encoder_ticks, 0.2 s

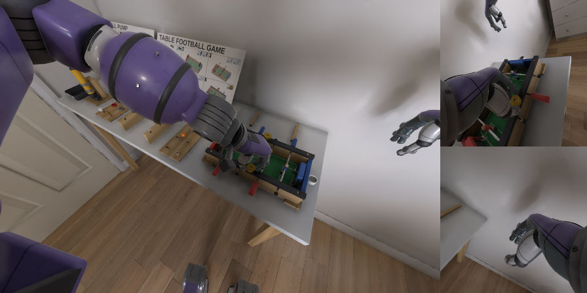R joints 135 78 -107 107 64 -62 52, 541 -393 930, 0 0 -100, 96 -27 0, 34, tips 15 22 124, 23 72 126, 6 72 126, -10 40 66. L joints 140 31 -126 126 53 -32 58, 416 -14 862, 0 0 -100, -52 86 0, 20, tips 12 -29 124, 25 -65 125, 5 -63 124, -10 -40 60. Torso joints 364. Base. Head 14 52. Camera 179 19 1237, 60 15 -78, 25 -97 0
3589,2933,833,3264,2773,1348,2645,34,15,22,124,23,72,126,6,72,126,-10,40,66,3644,2396,616,3484,2647,1678,2709,20,12,-29,124,25,-65,125,5,-63,124,-10,-40,60,364,0,0,2048,2210,2635

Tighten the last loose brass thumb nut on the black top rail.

3589,2933,834,3263,2773,1348,2644,34,15,23,124,23,71,125,6,72,125,-10,40,66,3559,2377,715,3541,2539,1386,3028,24,13,-26,124,25,-69,125,5,-66,124,-10,-40,60,364,0,0,2048,2209,2635
